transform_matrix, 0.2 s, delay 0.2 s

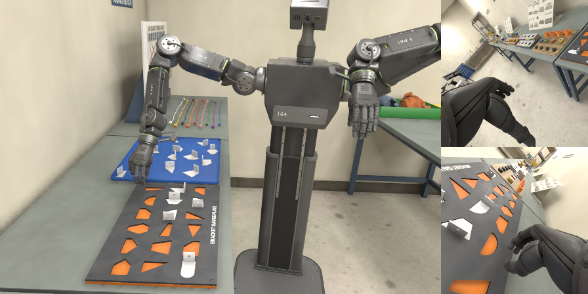R 404 -499 74, -1 -10 -100, 100 -3 0, 20, tips 12 23 105, 20 55 105, 5 56 105, -8 34 55, -18 33 50. L 459 116 324, 0 0 -100, -100 0 0, 81, tips 13 10 103, 18 -89 104, 3 -90 105, -11 -90 102, -24 -88 86. Base. Camera 1340 -87 571, -92 -15 -35, -18 98 4
right matrix: 0.032 0.999 -0.007 0.404 0.995 -0.032 -0.096 -0.499 -0.097 -0.004 -0.995 0.074; gripper: 0.020; thumb: 0.012 0.023 0.105; index: 0.020 0.055 0.105; middle: 0.005 0.056 0.105; ring: -0.008 0.034 0.055; little: -0.018 0.033 0.050
left matrix: 0.003 -1.000 -0.003 0.459 -1.000 -0.003 -0.001 0.116 0.001 0.003 -1.000 0.324; gripper: 0.081; thumb: 0.013 0.010 0.103; index: 0.018 -0.089 0.104; middle: 0.003 -0.090 0.105; ring: -0.011 -0.090 0.102; little: -0.024 -0.088 0.086
base: 0.000 0.000 0.000

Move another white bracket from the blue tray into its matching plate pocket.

right matrix: 0.278 0.959 -0.048 0.295 0.948 -0.282 -0.146 -0.561 -0.153 -0.005 -0.988 0.071; middle: 0.005 0.057 0.105
left matrix: 0.003 -1.000 -0.001 0.459 -1.000 -0.003 -0.001 0.116 0.001 0.001 -1.000 0.324
